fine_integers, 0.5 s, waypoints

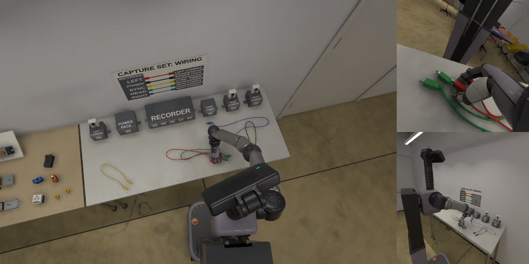R 403 -20 15, -9 -31 -95, -96 28 0, 21, tips 13 22 104, 20 56 105, 5 56 105, -8 34 55. Base. Camera -25 154 1514, 37 -3 -93, -5 -100 1
40270,-1970,1530,17126,-22950,2884,2149,1290,2208,10390,1998,5626,10549,474,5609,10534,-850,3400,5535,0,0,0

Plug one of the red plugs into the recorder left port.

40265,-1978,1512,17124,-22953,2892,746,1297,2790,10498,2007,4872,10567,529,4929,10544,-852,3400,5546,0,-1,0
